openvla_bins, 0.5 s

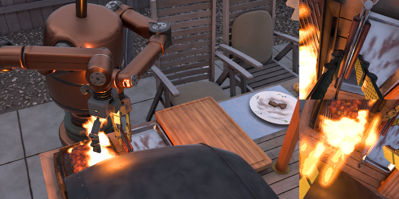R -142 127 1134, 2 79 62, 37 -58 73, 138. L -106 164 1393, 14 92 36, 91 -26 31, 29. Camera 1064, -2 -79 -62

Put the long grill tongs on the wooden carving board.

128 128 128 128 128 128 255 140 107 116 128 128 128 36
